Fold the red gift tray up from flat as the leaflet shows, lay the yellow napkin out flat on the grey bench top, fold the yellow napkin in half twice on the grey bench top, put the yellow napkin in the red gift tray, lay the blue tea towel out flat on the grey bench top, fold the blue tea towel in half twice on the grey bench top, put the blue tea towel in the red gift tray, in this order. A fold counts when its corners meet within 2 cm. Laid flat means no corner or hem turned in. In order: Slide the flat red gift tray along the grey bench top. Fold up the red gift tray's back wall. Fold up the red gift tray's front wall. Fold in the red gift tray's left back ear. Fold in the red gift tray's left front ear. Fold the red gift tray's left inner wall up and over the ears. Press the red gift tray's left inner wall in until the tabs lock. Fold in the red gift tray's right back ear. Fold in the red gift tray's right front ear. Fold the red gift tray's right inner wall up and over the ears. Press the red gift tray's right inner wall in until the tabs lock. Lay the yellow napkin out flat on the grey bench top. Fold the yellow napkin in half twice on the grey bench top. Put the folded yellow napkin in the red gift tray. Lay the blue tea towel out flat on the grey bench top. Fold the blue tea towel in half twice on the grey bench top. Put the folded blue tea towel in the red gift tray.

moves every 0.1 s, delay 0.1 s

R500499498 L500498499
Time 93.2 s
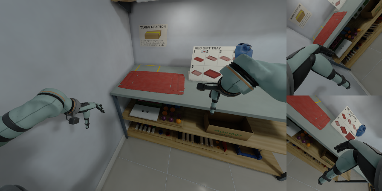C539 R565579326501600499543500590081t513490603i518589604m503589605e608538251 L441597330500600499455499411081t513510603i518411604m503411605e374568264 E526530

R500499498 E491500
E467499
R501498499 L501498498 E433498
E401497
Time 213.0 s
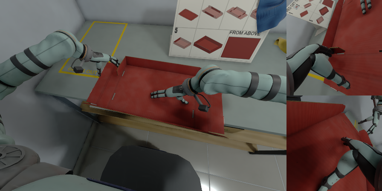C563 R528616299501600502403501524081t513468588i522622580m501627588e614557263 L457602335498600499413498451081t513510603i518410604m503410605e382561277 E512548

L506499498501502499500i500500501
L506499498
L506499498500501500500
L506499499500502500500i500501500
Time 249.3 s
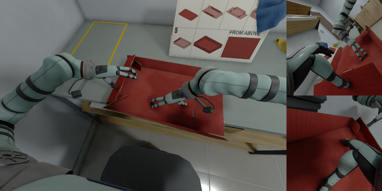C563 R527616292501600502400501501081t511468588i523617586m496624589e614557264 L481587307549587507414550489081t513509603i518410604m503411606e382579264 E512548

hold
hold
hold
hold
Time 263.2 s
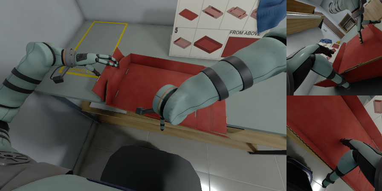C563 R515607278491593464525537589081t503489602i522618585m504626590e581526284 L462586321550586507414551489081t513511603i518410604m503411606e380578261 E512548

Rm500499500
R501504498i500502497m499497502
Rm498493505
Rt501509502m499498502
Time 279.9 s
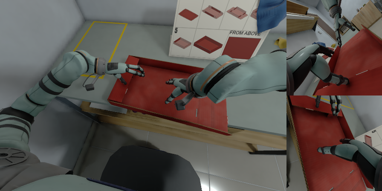C563 R531593292504598482467518593073t555536596i521617586m504625590e611528266 L488593315550587504413550495081t514505603i518410604m503411606e390585271 E512548

R516498513506484501500 Lt502502500
R516499513505484501500 Lt501502500
R516499513505483502500 Lt499501500
R515499512505484502500 Lt503502500
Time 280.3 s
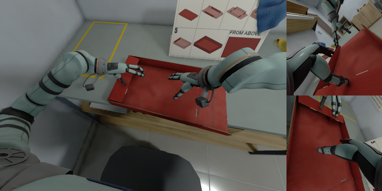C563 R538593298505599491444510582073t555536596i521617586m504625590e619532258 L488593315550587504413550495081t514505603i518410604m503411606e390585271 E512548

R512499509504488501500 Lt502502499
R508499506502492500500 Lt502502500
R503499503501496500500
R501499500 Lt501501500
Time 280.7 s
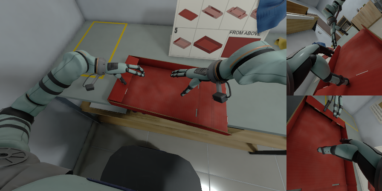C563 R542593302504600497431506572073t555536596i521617586m504625590e621533254 L488593315550587504413550495081t514505603i518410604m503411606e390585271 E512548

Lt499501499
Lt502502499
hold
Lt502502500
Rt501500499 Lt501501500
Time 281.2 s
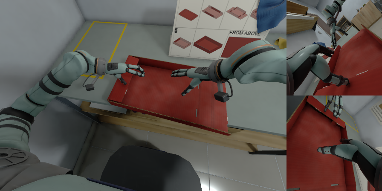C563 R542593302504600497431505572073t555536596i521617586m504625590e622533254 L488593315550587504413550495081t515505603i518410604m503411606e390585271 E512548

Rt505509494i500501499 Lt499501500
Rt507524486i501501498m500501498 Lt502502499
Rt501539475i501503496m500503497
Rt489540474m500504496 Lt501502499
Rt486529480
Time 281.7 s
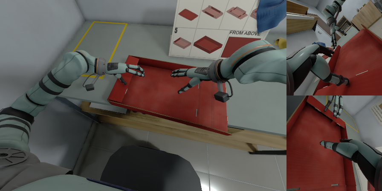C563 R542593302504600497431505572046t563563579i522617585m504627588e622533254 L488593315550587504413550495081t514505603i518410604m503411606e390585271 E512548

Rt488516489 Lt499501500
Rt493507495 Lt503502500
Rt495504498 Lt502502500
hold
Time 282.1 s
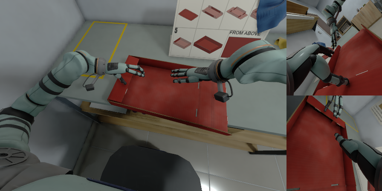C563 R542593302504600497431505572025t549586563i522618585m504629586e622533254 L488593315550587504413550495081t514505603i518410604m503411606e390585271 E512548

hold
Lt500501500
Lt499501499
Rt501500500 Lt502502499
hold
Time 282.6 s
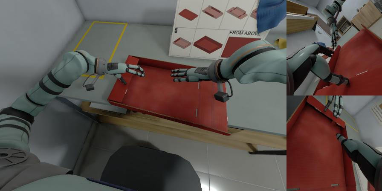C563 R542593302504600497431505572024t547587563i522618585m504629586e622533254 L488593315550587504413550495081t514505603i518410604m503411606e390585271 E512548

Lt502502500
Rt498501500 Lt501501500
Rt497501500 Lt499501500
Lt503501500
Rt499500500 Lt502502500
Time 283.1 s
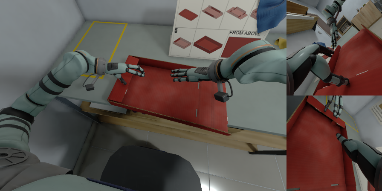C563 R542593302504600497431505572024t546587563i522618585m504629586e622533254 L488593315550587504413550495081t514505603i518410604m503411606e390585271 E512548

Rt501500500
hold
Lt500502499
Lt499501499
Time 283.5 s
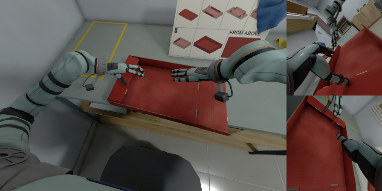C563 R542593302504600497431505572024t546587563i522618585m504629586e621533254 L488593315550587504413550495081t515505603i518410604m503411606e390585271 E512548

L499502499t502502499
L499503499
L500504500t502502500
L500504500t501502500
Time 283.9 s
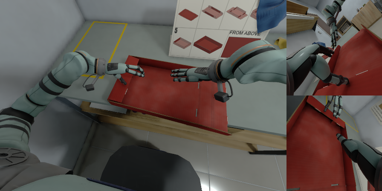C563 R542593302504600497431505572024t547587563i522618585m504629586e622533254 L487594315550587504413550495081t515504603i518410604m503411606e390585271 E512548

L499504499t499502500
L499505499t502502499
L499506500t502503499
L500508500
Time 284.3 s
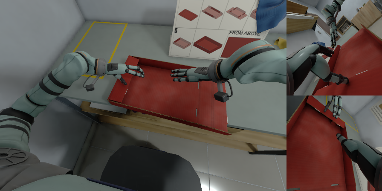C563 R542593302504600497431505572024t547587563i522618585m504629586e622533255 L487595315549587504413549495079t514502603i518410604m503411606e390585271 E512548

L500508500t501504499
L501509500
L501510500
L501511500t502506499
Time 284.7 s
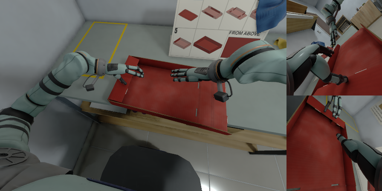C563 R542593303504600497431505572024t547587563i522618585m504629586e622533255 L487595315548588504413548495076t514499603i518410604m503411606e389585272 E512548

Lt502507500
Lt501508500
hold
Lt498509498
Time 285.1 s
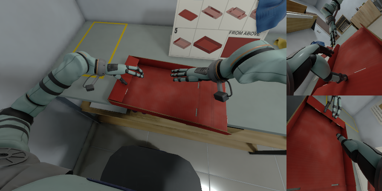C563 R542593303504600497431505572024t547587563i522618585m504629586e622533255 L486595315548588504412548495073t515496604i518410604m503411606e389585272 E512548

Lt502510498
Lt501510498
Lt500510499
Lt498509499
Lt502510499
Lt501510499
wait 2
Lt498509499
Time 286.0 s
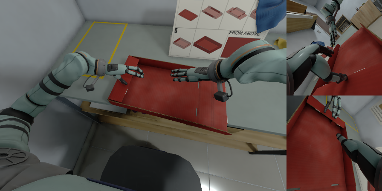C563 R542593303504600497431505572024t547587563i522618585m504629586e622533255 L486595315548588504413548495073t515497604i518410604m503411606e389585271 E512548

Lt501510499
hold
Lt499509499
hold
Lt501509499
Lt499510498
Lt501510499
Lt499510499
Lt498510499
Lt501510499
hold
Lt499510499
Lt502510499
Lt499510499
Lt501510499
Lt499510498
Lt501510499
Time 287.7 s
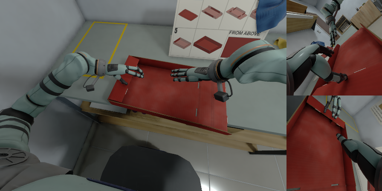C563 R542593303504600497431505572024t547587563i522618585m504629586e622533255 L487596315548587504413549495073t515496604i518410604m503411606e389585271 E512548

Lt499510499
Lt498510499
Lt501510499
hold
Lt498510499
Lt502510499
Lt501510499
Lt499510499
Lt501510499
Lt499510499
R500500501 Lt501510499
R498504504501497501500 L502505500t499510498
R496508508501493502500 L502503500t501510499
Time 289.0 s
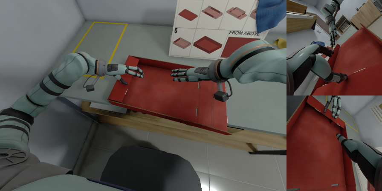C563 R542594304504600498430504571024t547587563i522618584m504629586e621534256 L487596315548587504413548495073t515496604i518410604m503411606e390585271 E512548

R494512512501488502500 L502500500t499510499
R493514515502485503500 L502498499t498509499
R493516516503484503500 L501496499t501507499
R493516517503484503500 L501495499t499506498
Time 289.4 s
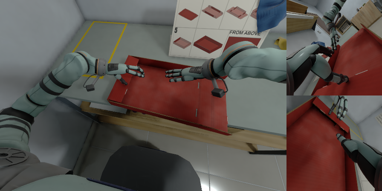C563 R539600309500600500416500555024t546587563i522618584m504629586e619540259 L487594315549587504413549495079t515502604i518410604m503411606e389585271 E512548

R492517517502484503500 Lt501505499
R491518516503484503500 Lt499504499
R489517516503484504500 Lt499503499
R486515517502484504500 Lt502503499
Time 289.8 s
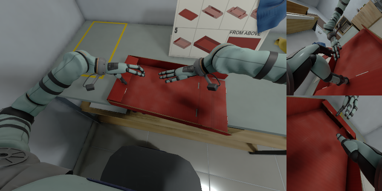C563 R536608316496600503407495535024t546587563i522618584m504629586e615547263 L488593315550587504413550495080t515503603i518410604m503411606e390585271 E512548

R481513518502484503500 L499500499
R477512518502484502500 Lt502503499
R475512518501484502500 Lt500503500
R473511518501485502500 Lt498503500
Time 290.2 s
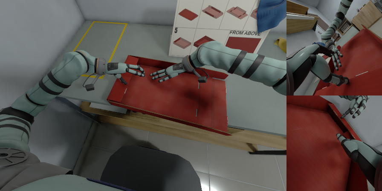C563 R526615326490599501401490508024t546587563i522618584m504629586e601561273 L488593314550587504413550495080t515503603i518410604m503411606e390585271 E512548

R471508516501490502500 Lt502503500
R470505513501494501500
R475502509 Lt501503499
R482500506 Lt502503499
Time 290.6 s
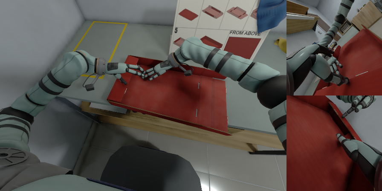C563 R513618332487599500401488496024t546587563i522618584m504629586e586565279 L488593314550587504414550495080t515503603i518410604m503411606e390585271 E512548

R490498502 Lt501503499
R497498500 Lt502503500
Lt500503500
Lt502503500
hold
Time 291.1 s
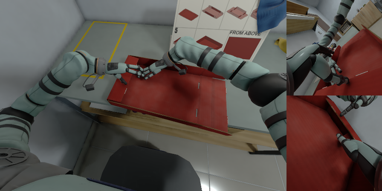C563 R511618333488599501401488497024t546587563i522618584m504629586e583565281 L488593314550587504414550495080t515503604i518410604m503411606e390585271 E512548

hold
Lt502504499
Lt500504499
Lt502504499
Lt501504499
hold
Lt498503499
Lt502504499
hold
R499498499 Lt502504499
R497498500 Lt501504499
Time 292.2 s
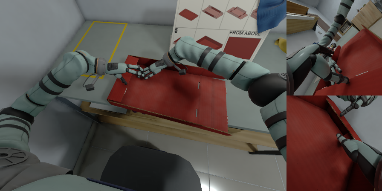C563 R511618333488599501401488497024t546587563i522618584m504629586e583565280 L488593314550587504414550495079t515503604i518410604m503411606e390585271 E512548

R495498500 Lt500504499
R494499500 Lt498504499
R493499501 Lt502504499
R493499501e491498504 Lt501505498
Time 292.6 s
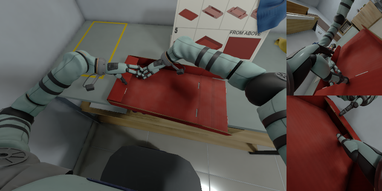C563 R508618334488599501401488497024t546587563i522618584m504629586e580565281 L488593314550587504414550495080t515503604i518410604m503411606e390585271 E512548

R493499501 Lt501505499
R493498501 Lt500504499
R493498501 Lt498504499
R493499500 Lt502503499
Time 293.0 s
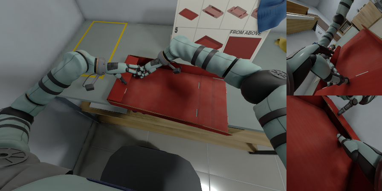C563 R504618335488599501401488497024t546587563i522618584m504629586e577564282 L488593314550587504414550495080t515503603i518410604m503411606e390584271 E512548

R494499501 Lt502503499
R493498501 Lt501503499
R493498501
R494498500 Lt498503499
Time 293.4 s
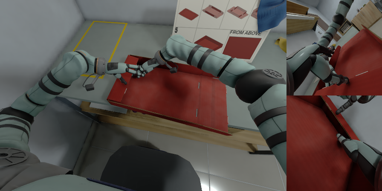C563 R501618336488599501401488497024t546587563i522618584m504629586e574564283 L488593314550587504414550495080t515503603i518410604m503411606e390585271 E512548

R495498500m500501499 Lt502504500
R497498500 Lt502503500
hold
R500498499 Lt501502499
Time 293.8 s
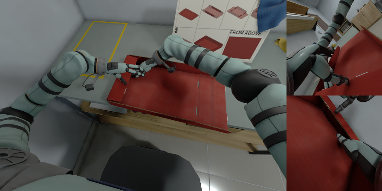C563 R499618336488599501401488497024t546587563i522618584m504630585e572564283 L488593314550587504413550495081t515504603i518410604m503411606e390584271 E512548

R500498499 Lt500502499
Lt498502499
Rm500500499 Lt502502500
hold
Rm500501498 Lt501502500
Rm500501498
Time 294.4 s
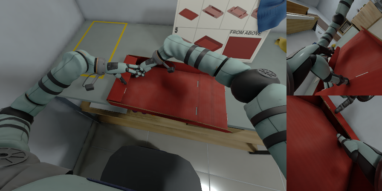C563 R499618336488599501401488497023t546587563i522618584m504628586e572564284 L488593314550587504413550495081t515504603i518410604m503411606e390584271 E512548

Lt498502499
Lt502502499
R504497498
R509497497
R516497496 Lt501503500
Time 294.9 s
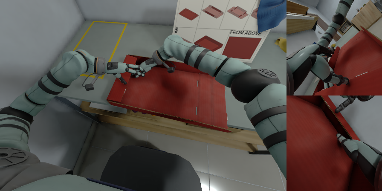C563 R500618336488599501401488497023t546587563i522618584m504628586e572564283 L488593314550587504413550495081t515504603i518410604m503411606e390584271 E512548

R521498495m500501498
R524499494m500500501 Lt498502499
R524499495 Lt502502499
R519494497
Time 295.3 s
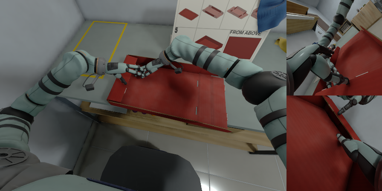C563 R509617335488599502401488497024t546587563i522618584m504629584e582565281 L488593314550587504413550495081t515504603i518410604m503411606e390584271 E512548

R514488499 Lt502502500
R511482502e504489502 Lt501502500
R508479505 Lt500502500
R502478505 Lt498502499
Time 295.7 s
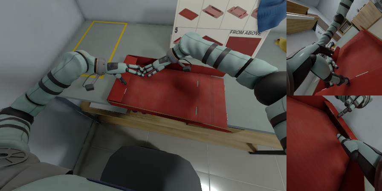C563 R515613335488599501401488497024t546587563i522618584m504629586e586562280 L488593314550587504414550495081t515504603i518410604m503411606e390585271 E512548

R497478505 Lt502503499
R492481505 Lt502503499
R487488504 Lt501502500
R483495504
